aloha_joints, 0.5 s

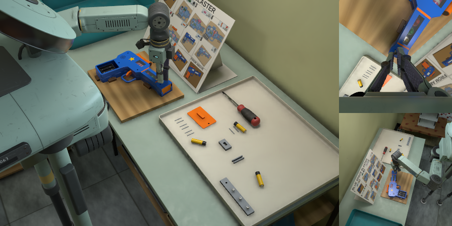R joints -85 110 78 119 67 90 -157, 598 149 94, -1 0 -100, 85 53 0, 8. Torso joints 556. Base. Camera -41 -734 1004, 43 56 -71, 78 -62 -3
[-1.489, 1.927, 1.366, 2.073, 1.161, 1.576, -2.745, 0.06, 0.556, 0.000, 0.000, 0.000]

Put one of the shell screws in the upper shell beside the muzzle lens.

[-1.484, 1.919, 1.384, 2.079, 1.176, 1.563, -2.750, 0.00, 0.556, 0.000, 0.000, 0.000]
